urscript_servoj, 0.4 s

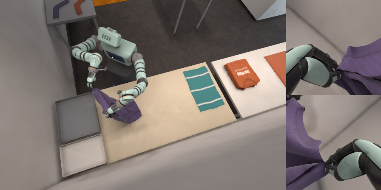R joints 130 28 -60 74 97 -114 104, 547 80 496, 39 3 -92, 92 7 39, 0, tips 16 37 103, 19 48 106, 5 42 103. L joints 105 59 -30 50 108 -94 16, 675 301 498, 35 -17 -92, -83 41 -39, 0, tips 13 -36 102, 17 -49 105, 3 -48 105. Torso joints 200. Base. Camera 766 565 1430, -32 -12 -94, -42 91 3
servoj([2.2755, 0.4924, -1.0489, 1.2907, 1.6894, -1.9943, 1.8110]) # right
rq_move(255) # right
set_thumb([0.016, 0.037, 0.103]) # right
set_index([0.019, 0.048, 0.106]) # right
set_middle([0.005, 0.042, 0.103]) # right
servoj([1.8375, 1.0234, -0.5264, 0.8728, 1.8814, -1.6330, 0.2854]) # left
rq_move(255) # left
set_thumb([0.013, -0.036, 0.102]) # left
set_index([0.017, -0.049, 0.105]) # left
set_middle([0.003, -0.048, 0.105]) # left
set_torso([0.200])
set_base([0.000, 0.000, 0.0000])

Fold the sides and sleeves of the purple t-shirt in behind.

servoj([2.1855, 0.4676, -1.0459, 1.2683, 1.6249, -1.9387, 1.7701]) # right
set_thumb([0.018, 0.065, 0.085]) # right
set_index([0.015, 0.023, 0.093]) # right
set_middle([0.004, 0.035, 0.099]) # right
servoj([1.7671, 0.9403, -0.4411, 0.7940, 1.7914, -1.6218, 0.2198]) # left
set_thumb([0.018, -0.063, 0.086]) # left
set_index([0.016, -0.026, 0.094]) # left
set_middle([0.004, -0.038, 0.100]) # left
set_torso([0.241])
set_base([0.000, 0.000, 0.0001])
